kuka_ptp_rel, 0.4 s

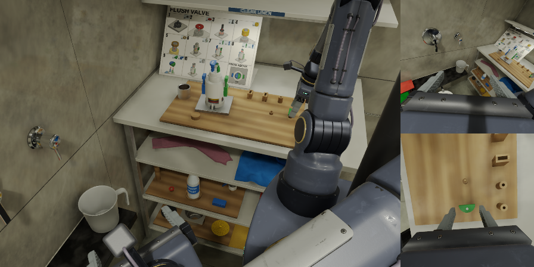R joints 67 0 -15 123 19 38 80, 150 -502 51, 25 1 -97, 4 -100 0, 56. L joints 43 -25 -7 124 50 77 81, 309 285 294, 68 -59 -44, -59 -79 17, 110. Torso joints 505. Base. Camera 116 498 707, 29 -72 -63, -93 -36 -1

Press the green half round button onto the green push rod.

R: PTP_REL {A1 -0.14, A2 1.43, A3 -0.01, A4 0.28, A5 1.07, A6 -1.41, A7 -0.73}
R: GRIP(5.4)
